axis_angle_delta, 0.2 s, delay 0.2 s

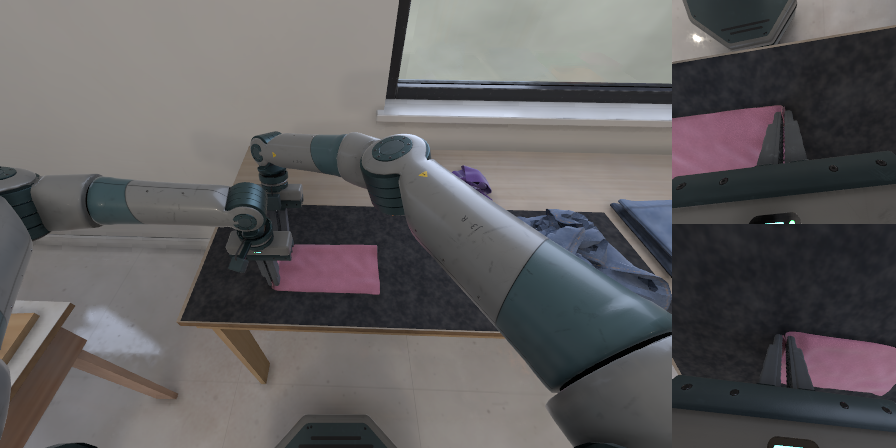R 601 149 26, -33 -2 -95, -2 -100 3, 8. L 489 158 22, 0 -3 -100, 3 100 -3, 4. Base. Head 0 49. Camera 135 4 643, 66 0 -76, 0 -100 0

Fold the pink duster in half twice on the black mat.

right position: -0.2 -3.8 5.6; rotation: 1.00 -0.03 -0.06 4.2; gripper: 0.5
left position: -0.3 -3.7 5.6; rotation: 1.00 0.00 -0.01 4.2; gripper: 0.5
